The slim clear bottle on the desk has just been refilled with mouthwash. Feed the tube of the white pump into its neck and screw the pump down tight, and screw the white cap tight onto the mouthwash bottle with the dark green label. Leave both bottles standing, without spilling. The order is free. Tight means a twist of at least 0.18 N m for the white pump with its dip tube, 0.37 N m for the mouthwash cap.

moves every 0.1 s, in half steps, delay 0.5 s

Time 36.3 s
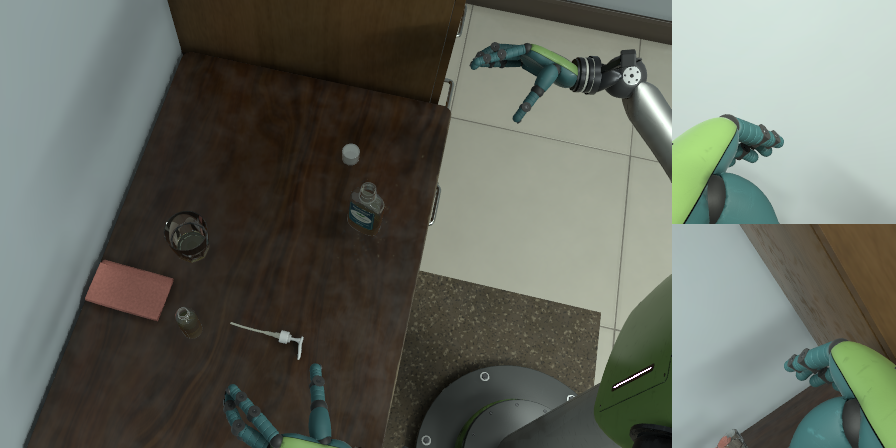C566 R577761428417519447444475579096t515488623i521606624m504606625r487607622l472604602e681790374 L485740299463514592590530531096t515512623i521394624m504394625r487393622l472396602e583797232

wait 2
Li501500500r500511501l500502501
Li502500500m501500500r500542494l502524507
Li502500500m502500500r502563467l506554496
Lr503549448l507560468
Lr502521458l505536455
Ll501510466
hold
Lr500500498l500498495
Lr500500498l500499497
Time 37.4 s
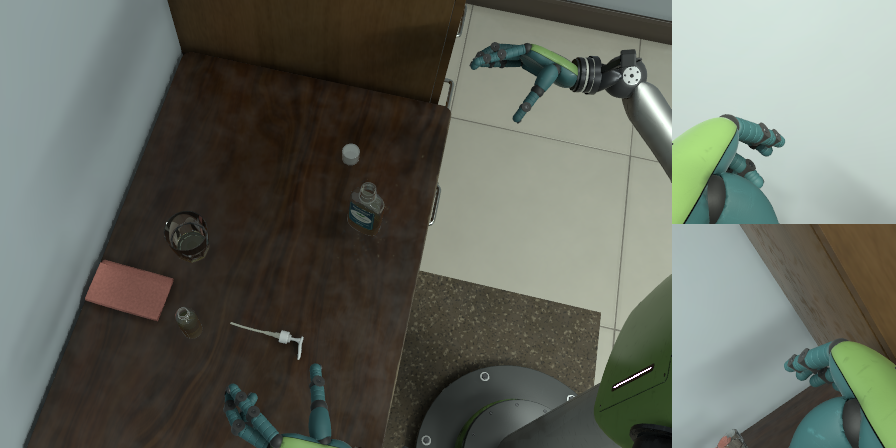C566 R577761428417519447444475579096t515488623i521606624m504606625r487607622l472604602e681790374 L485740299463514592590530531096t515512623i523395624m505394625r489451601l476440605e583797232

Ri501500500r500489501l500498501 Lr500500498l501500498
Ri502500500m501500500r500458494l502476507 Lr500500498
Rm502500500r502437467l506446496
Rr503451448l507440468
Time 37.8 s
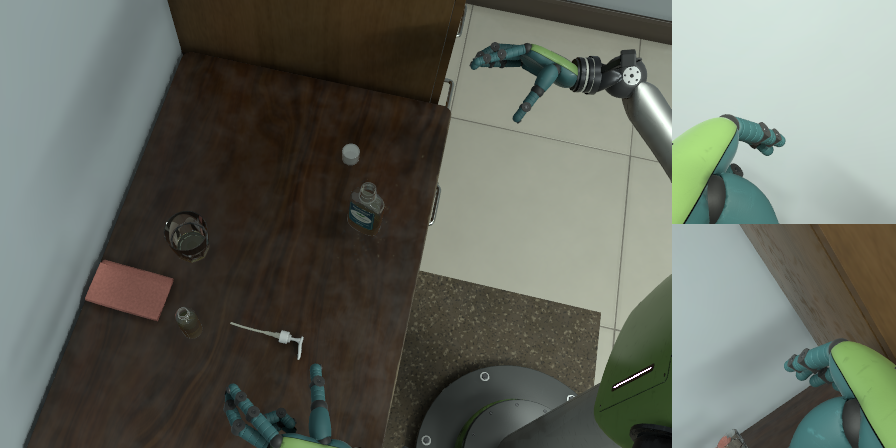C566 R577761428417519447444475579096t515488623i521606624m504606625r487607622l472604602e681790374 L485740299463514592590530531096t515512623i523394624m506394625r490461570l478461562e583797232

Ri501500500r502479458l505464455 Lr500499499
Rl501490466
hold
Ri500498501r500501495l500501495 Li500502501
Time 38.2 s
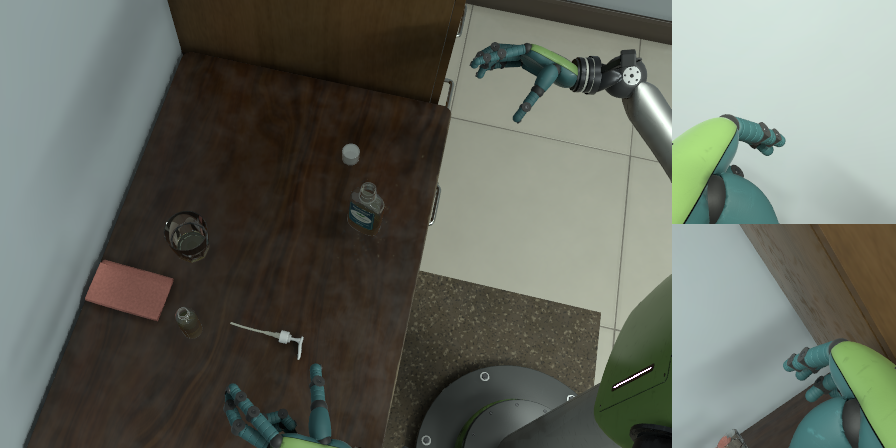C566 R577761428417519447444475579096t515488623i523605624m505606625r488560612l474575609e681790374 L485740299463514592590530531096t515512623i523394624m506394625r490461567l479461560e583797232

R488506495507494496500t500506501i500491501m500494500l501501497 L503508510498504499500t500499500i500504501m500501500
R471512486519486493500t500511501i500486501m500488500 L508520527495508497500t500490503i500507502m500505501r500500498l500499499
R452520476532478487500t500512501i500488500m500488500 L511534545494514495500t500498501i500501500m500503500r500500499l500499500
R441526469539474483500t500513500i500490500m500488500 L516544556492518494500t500499501m500502500
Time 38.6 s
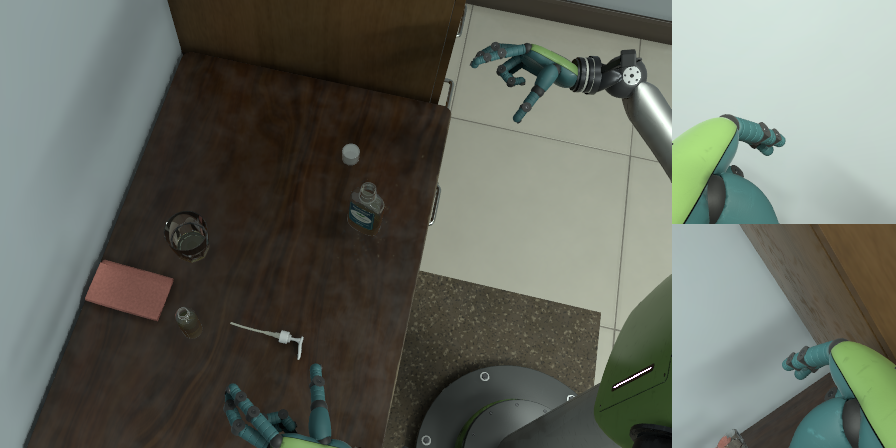C566 R577761428417519447444475579096t515488623i524605624m506606625r490539570l478538563e681790374 L485740299463514592590530531096t515512623i523394624m506394625r490460566l479461560e583797232

R434528465542470480500t500512500i500491500m500488500 L519552567490522493500r500500501l500500501
R428532460546466478500t500506500i500496500m501494500 L521560579489524491500
R427532463548466480500t500505500i500497500m501495500 L522564585487526491500
R425534463550466479500t500505500m500498500l500500499 L525568588487528489500
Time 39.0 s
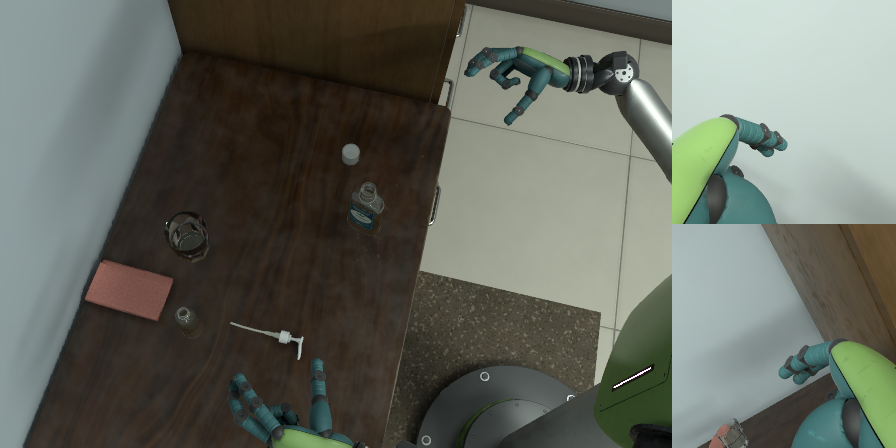C566 R570764424426534442433467567077t515500624i524590626m506594625r490540566l479539560e678789380 L487745306471518594593528523094t515508624i523399626m506397626r490460565l479460559e582796231

R425536472548468478500t501516499i500493500m500493499r500500498l500500498 L522566585487526489500
R422538483548468478500t500503500i500499500m500498500r501500500l500500499 L522566585487528491500
R420544498548466480500t500496500r500500501l500500501 L523566587487528491500
R418550511548464480500 L523566587487528489500
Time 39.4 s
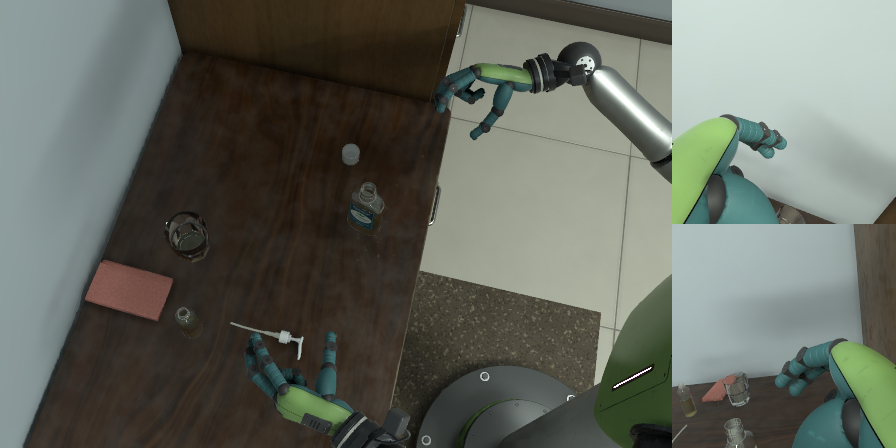C566 R556771417445561442416461538061t515509624i524584626m507585625r490540566l479539560e670784397 L492757322487527595597524506096t515508624i523398625m506397626r490460566l479461560e578795231

R418552532546466480500m500501500 L524566589487528489500
R419554550543468482500 L524568589487526491500
R428558560539472483500 L524566589487526491500
R431562564537472485500 L526566590487526491500
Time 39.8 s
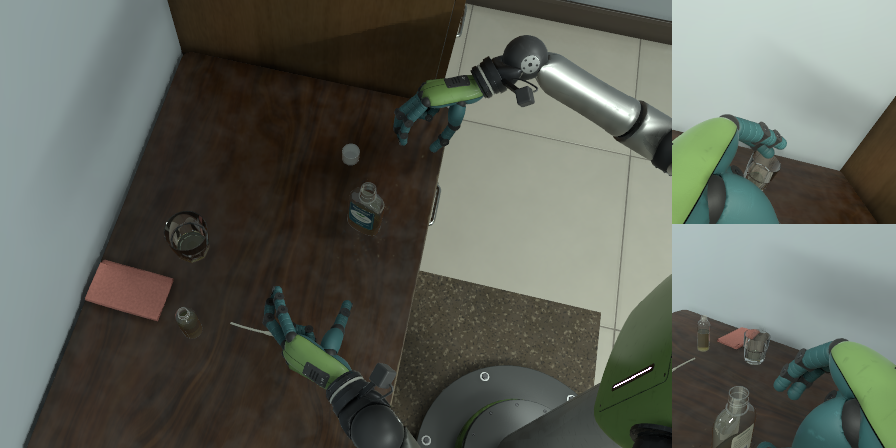C566 R540781413471586458405468502051t515515624i524581626m507581625r491540566l479539559e652777411 L497772340509536593597516484096t515508624i523398625m506397626r490460566l479461560e569794233

R443562554530478487500 L523558579490520493500
R456560542523484491500 L524548570492514494500
R472558527515490496500 L523538558495508497500
R489552512 L522528546498504499500
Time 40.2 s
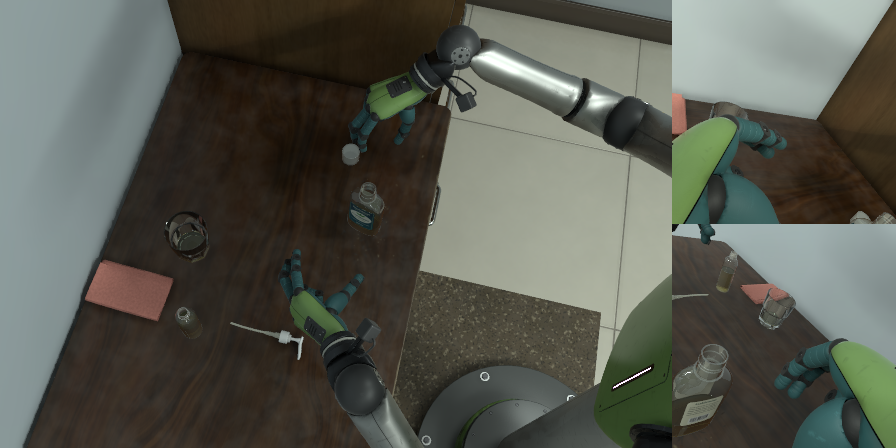C566 R524794424492598483406487470056t515511624i524582626m507582625r490540566l479539560e628769417 L503788360530543585593507464096t515508624i523398625m506397626r490460566l479461560e559792242

R498546501 L521522538e501500525
R500540500500500500500 L517518529e491496513
R500526500 L509510518e491494505
Le494498502
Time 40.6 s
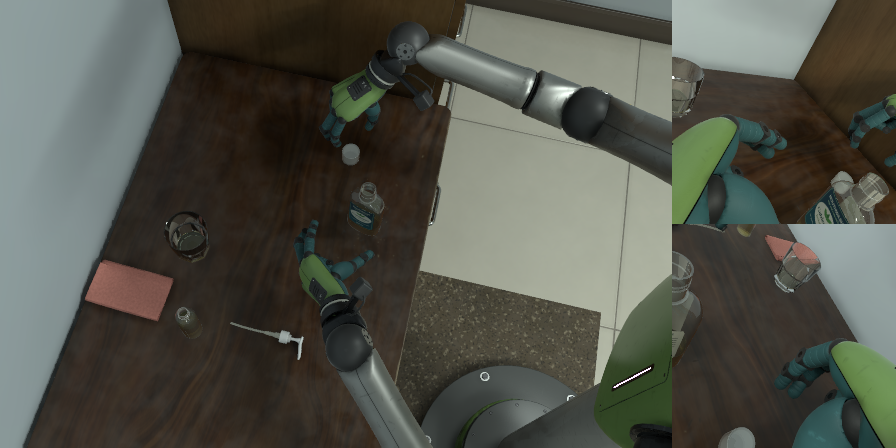C566 R514807433500600499410500456056t515511624i524582626m507582625r490540566l479539560e612763415 L509799375541547578588500453096t515508624i523398625m506397626r490460566l479461560e554791254

hold
hold
R500502500 L503502503
R501518502 L510512520
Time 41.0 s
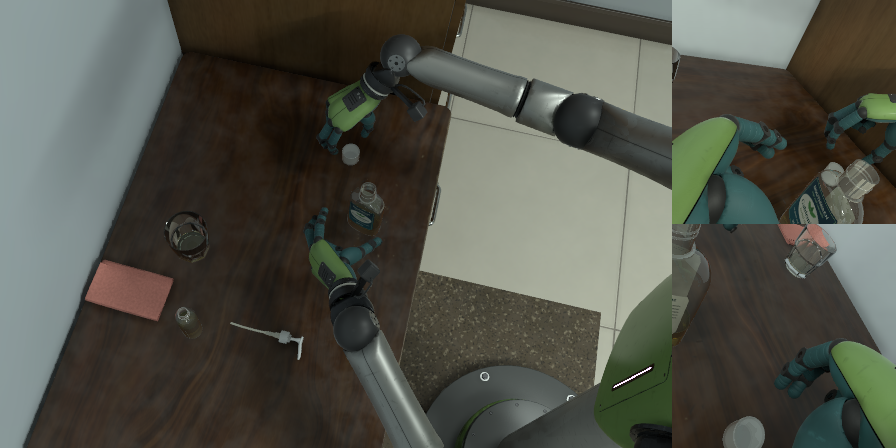C566 R514815434500600500410500456056t515511624i524582626m507582625r490540566l479539560e611764413 L512803381542547578588500452096t515508624i523398625m506397626r490460566l479461560e553790257

R502536501 L519522536
R504542501 L522526546501500502500
R504540501502500501500 L524526547
R502534501 L520524540
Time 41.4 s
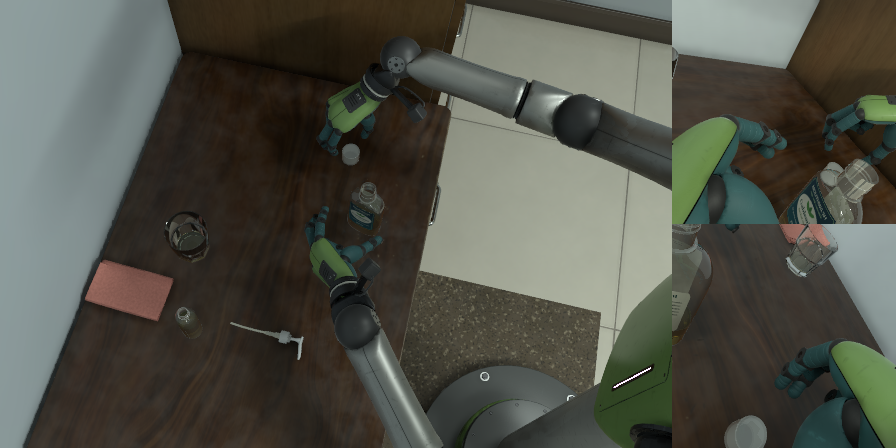C566 R514815433500600500410500456056t515511624i524582626m507582625r490540566l479539560e611765413 L513803382542547578588500453096t515508624i523398625m506397626r490460566l479461560e553790257

R502530501 L518518532
R500524500 L513514523
R500518500 L509510518
R500508500 L505506511
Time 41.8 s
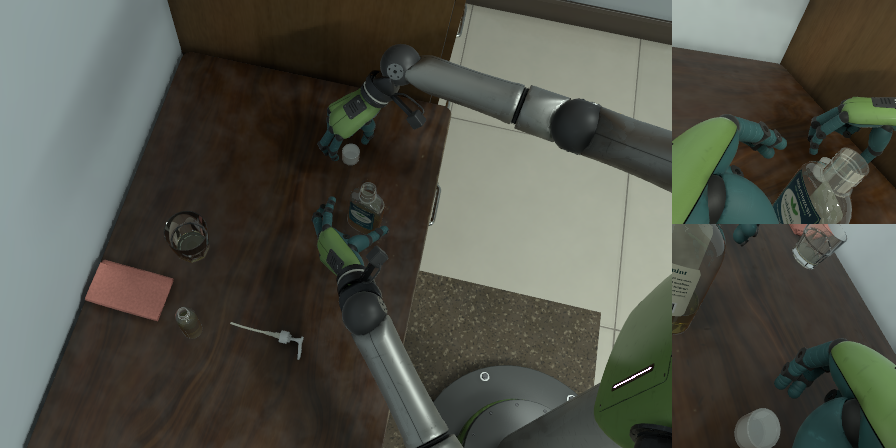C566 R515824434500600501410500456056t515511624i524582626m507582625r490540566l479539560e610766411 L518809392542547578588500452096t515508624i523398625m506397626r490460566l479461560e556791265

R500502500
L500500500
hold
hold
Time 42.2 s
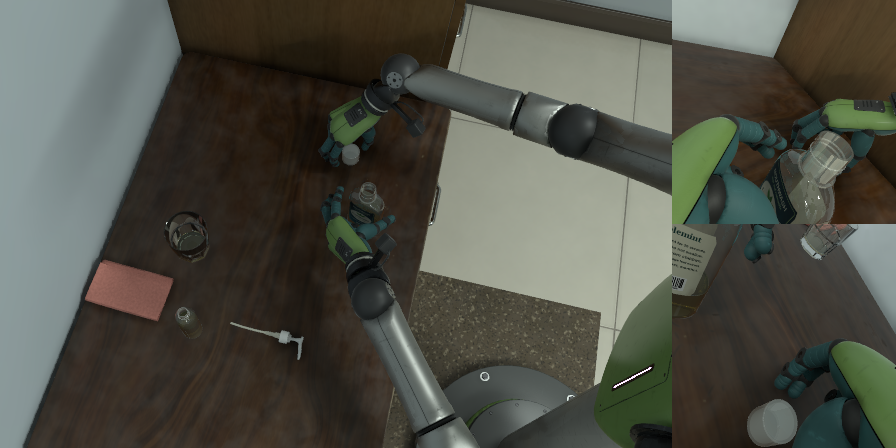C566 R515829434500600501410500456056t515511624i524582626m507582625r490540566l479539560e609767410 L520811396542547578588500452096t515508624i523398625m506397626r490460566l479461560e558791270

hold
Rt500506500i500496500m500495500 Lt500495500i500506500m500504500
hold
Ri500495500m500495500 Lt500495500i501505500m500504500
Rt500504500i500495500m500495500 Lt500496500i501505500m500504500
Rt500504500i500494500m500495500 Lt500495500i500506500m500504500
Ri500494500m500495500 Lt500495500i500505500m501505500
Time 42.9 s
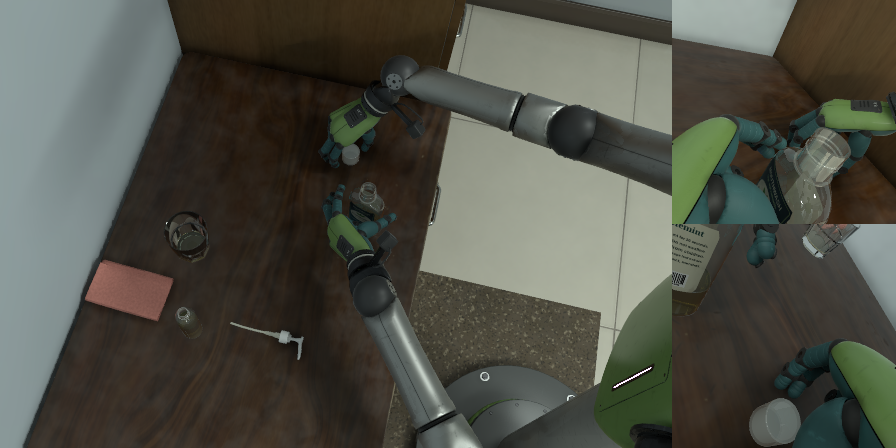C566 R515829434500600501410500456054t515512624i524581626m507581625r490540566l479539560e609767410 L520812397542547578588500453093t515507624i523400625m506398626r490460566l479461560e558791271

Rt500504500i500494500m500495500 Lt500495500i500506500m501505500
Rt500504500i500494500m500495500 Lt500495500i500506500m500505500
Rt500504500i500494500m500495500 Lt500495500i500506500m500505500
Rt500499500i500499500m500495500 Lt499500500i500505500m500505500
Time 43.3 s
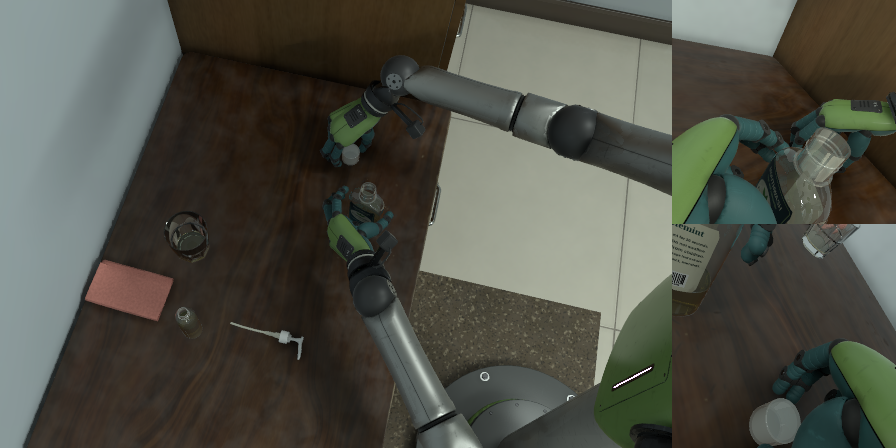C566 R515829434500600501410500456040t515519624i524574626m506574625r490540566l479539560e609767410 L520812397542547578588500453079t515500624i524408625m506404626r490460566l479461560e558791271

Rt500503499i500497499m500499499 Lt500501500i500501500m500505500
Rt501512497i499494498m500497498r500500498l500500498 Lm500505500
Rt501520495i499491497m499494497r500500497l501500497 Lm500505500
Rt501521495i499489497m499492497r500500497 Lt500496500i500502500m500501499
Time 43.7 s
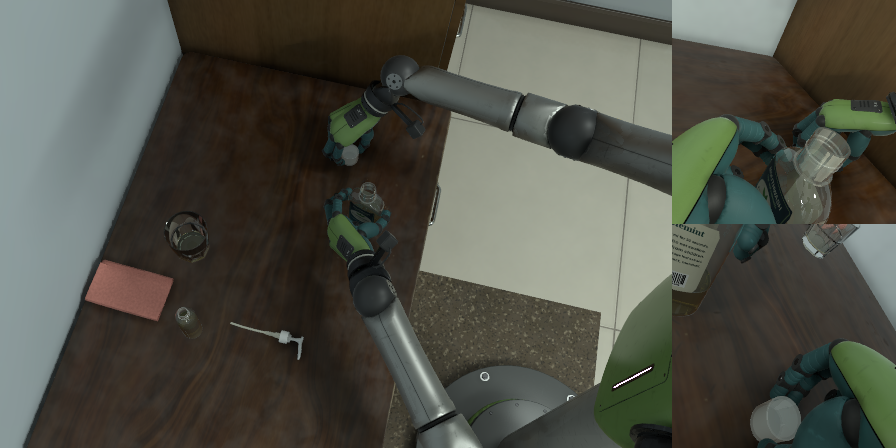C566 R515829434500600501410500456031t515521625i524568626m506568626r490540566l479539560e609767410 L520812397542547578588500453066t515495624i524415625m506411626r490460566l479461560e558791271

Rr500500497l501501497 Lt500488500i499506500m500504499r500500498l500500498
Rm500492497r500500497 Lt501480499i499509499m500508498r500500497
Rt502513497i498492498m500494498r500500497l500500498 Lt501479499i499510500m500510499r500500497l501500497
Rr500500497l500500498 Lt501478498i499512499m500512498r500500497
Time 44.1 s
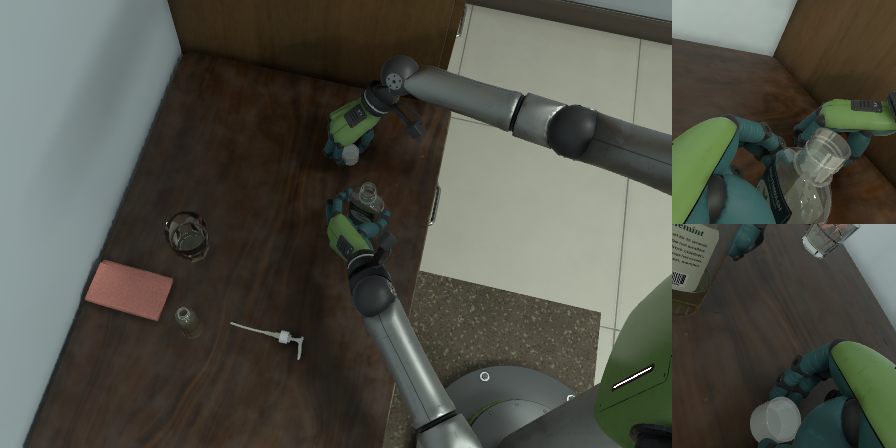C566 R515829434500600501410500456029t515523624i524567625m506567625r490540565l479539558e609767410 L520812397542547578588500453066t515497624i524416625m506416626r490460566l479461560e558791271

Rl500500498 Lr500500497l501499498
Rr500501497l500501498 Lr500500497l501500498
Lr500500497l500500498
R499488498500496500500t502520495i499488497m500491497l500501498 Lt502468496i499516498m499516497l500500498
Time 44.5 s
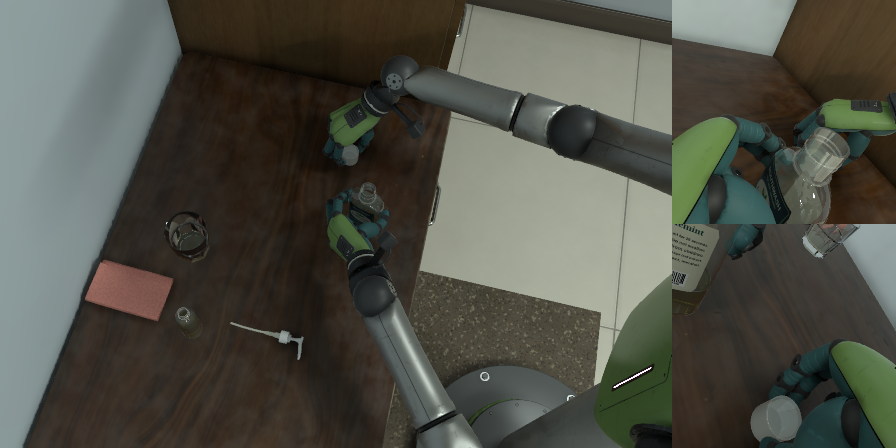C566 R515829434500600501410500456029t515523624i524567625m506567625r490540561l479540555e609767410 L520812397542547578588500453062t515493624i524418625m506416625r490460563l479460557e558791271

R500464494500490500500t502524493i499486496m500490496r500501499 L500502500t502463493i499519497m499518496r500499497l500500498
R501438489499486498500t502525493i498485496m500489496l500501499 Lt502462493i499519497m499519496l500499498
R502422487499482498500r499501499 Ll500499498
R502404485499478498500t503526492r499501499 L500504500t502462493i498519497r500499499
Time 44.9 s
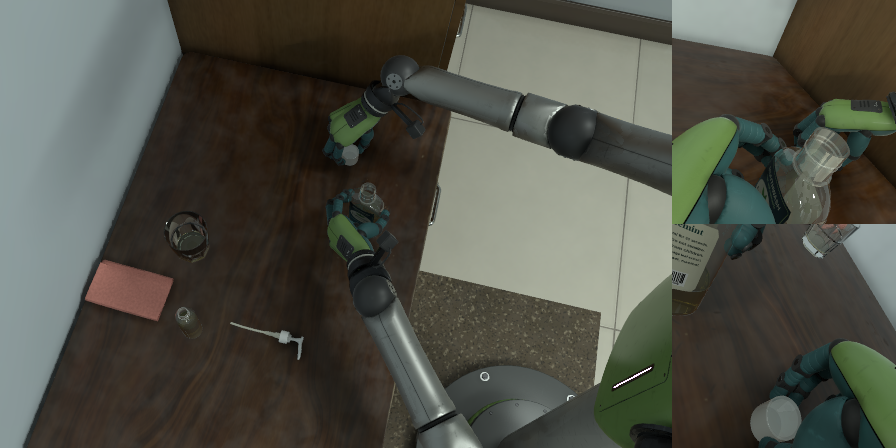C566 R515829434500600501410500456029t515523624i523567625m506567625r490541558l479541552e609767410 L520812397542547578588500453061t515494624i524418625m507416625r490460560l479460555e558791271

R503392480498474499500t503530490i498483494m499487495r500501499
R504386470498468499500t504533488i498482494m499486495
R506390457498460499500t504535487i498481493m499485494r500501500 L500506500r499499499l500499499
R508410435499450498500
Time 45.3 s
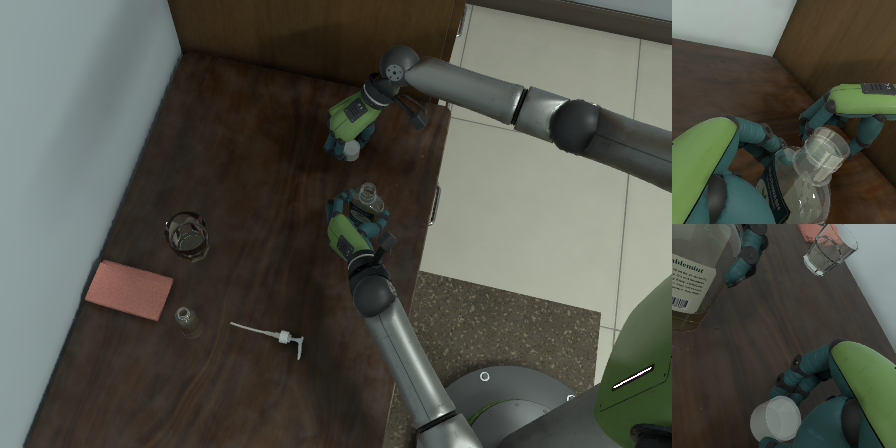C566 R515817432500600501415500447028t515523624i524566626m506566624r490542557l478542551e610765413 L520812397542547578588501453060t515493624i524418625m506417625r490459557l478459552e558791271

R512438413499442498500
R512464405498440499500
R511484414498448499500
R508494427499458498500
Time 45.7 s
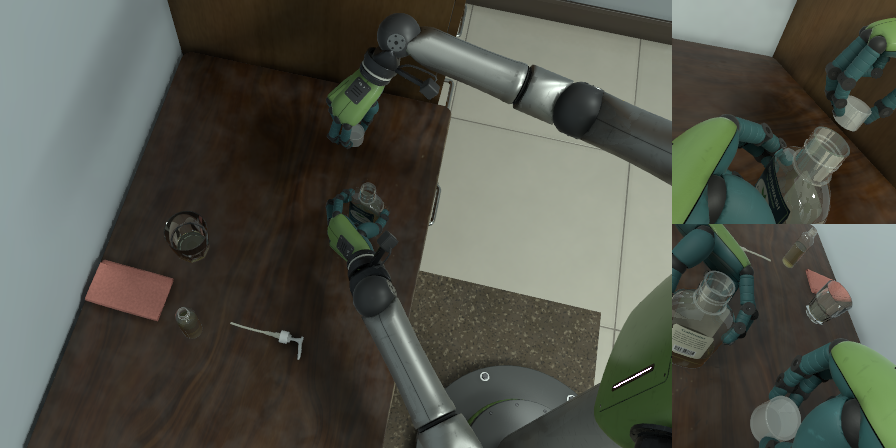C566 R517791424500600500434500425027t515524624i525566626m505565625r490543556l478542551e608758417 L520812397542547578588501453060t515493624i524419625m506417625r490458556l478458551e558791271

R508498440499464498500t504531489i496482494m501487495
R505504459499476498500t504533488
R504516476498486499500t503526492i497485495m501490496r500500499
R503518489498494499500t503525493
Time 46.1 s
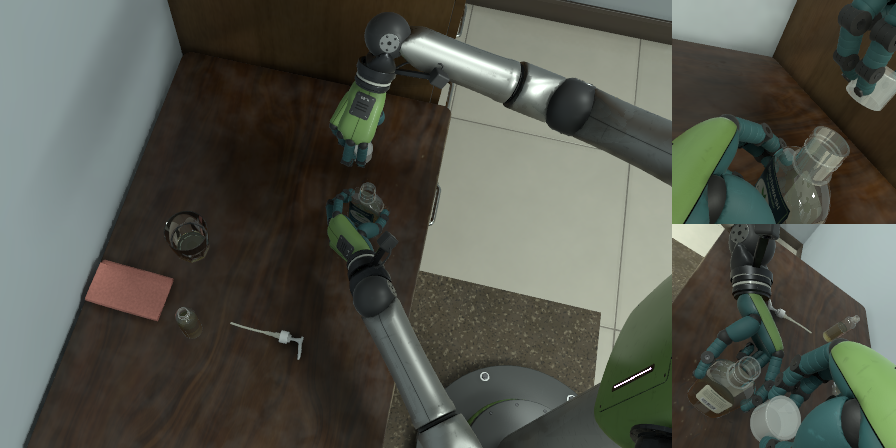C566 R519783407499600500465500406027t515524624i525566625m505565625r490543556l478542551e603756415 L520812397542547578588501453060t515493624i524419625m506417625r490458556l478458551e558791271

Ri498486496
hold
R498500501
hold
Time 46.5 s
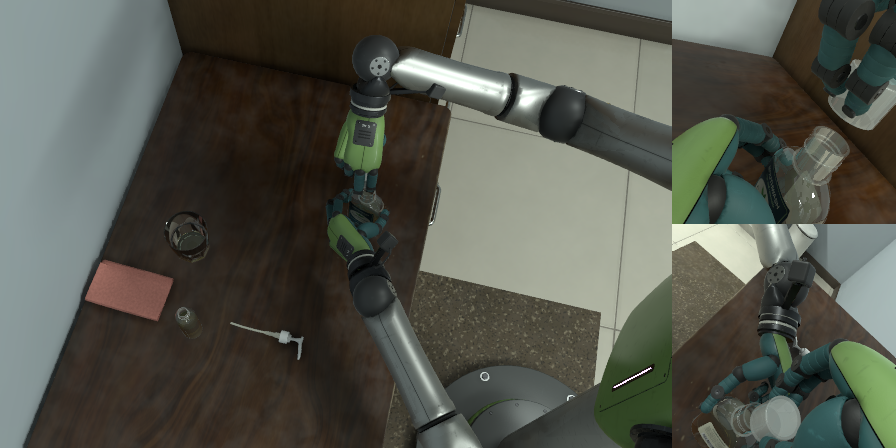C566 R521784397499600500484500401028t515524624i524566626m506566625r490543556l478542551e600757412 L520812397542547578588501453060t515493624i524419625m506417625r490458556l478458551e558791271

R499502498
R501506496
R501510496
R501510496
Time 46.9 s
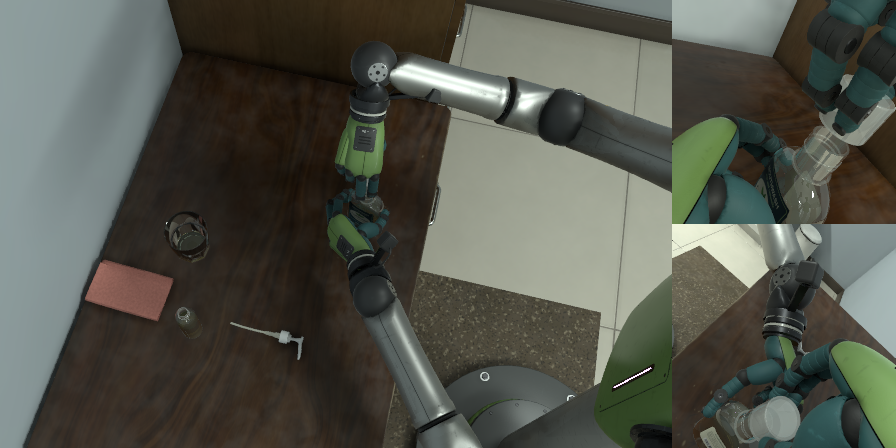C566 R521786397500600500485500401028t516523624i524567626m507566625r490543556l478542551e600758412 L520812397542547578588501453060t515493624i524419625m506417625r490458556l478458551e558791271

R499510498
R500510500
R500512500
R500512500
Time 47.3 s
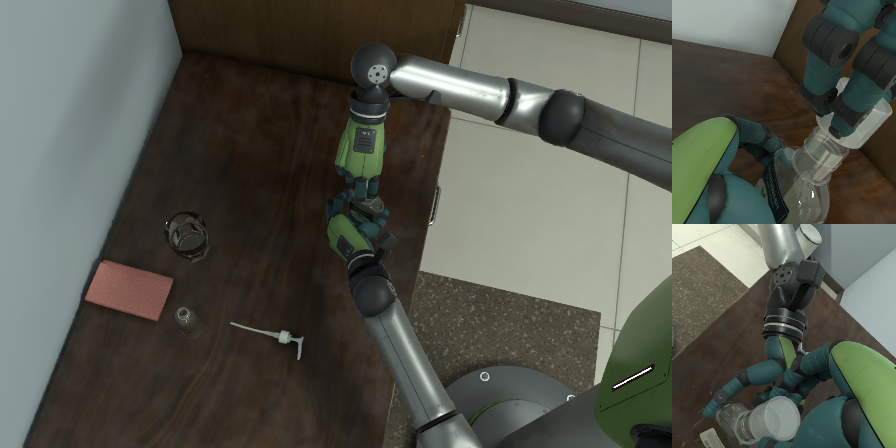C566 R521787396500600500485500401028t516523624i524567626m507566625r490543556l478542551e601758411 L520812397542547578588501453060t515493624i524419625m506417625r490458556l478458551e558791271

R500512500m499491496 Lt500462493m500519496r500499500
R500510500
R500510500
R500510500
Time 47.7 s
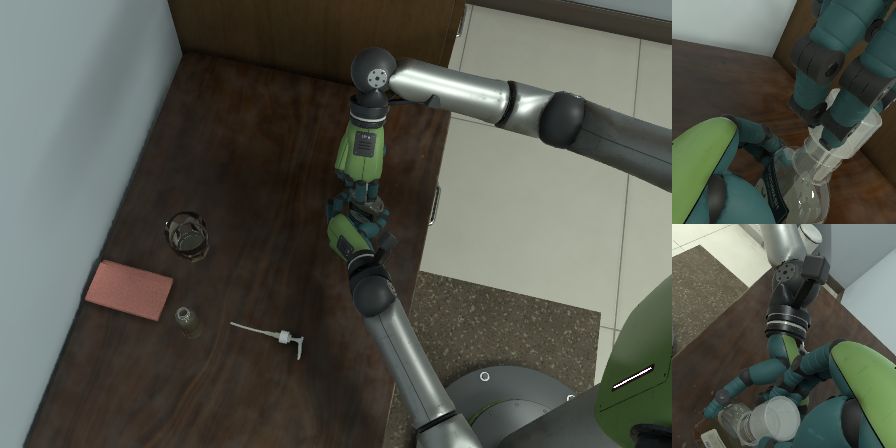C566 R521789396500600500485500401028t516523624i524567626m507566625r490543556l478542551e601759411 L520812397542547578588501453060t515493624i524419625m506417625r490458556l478458551e558791271

R500512500
R500512500
R499510502
R499510502
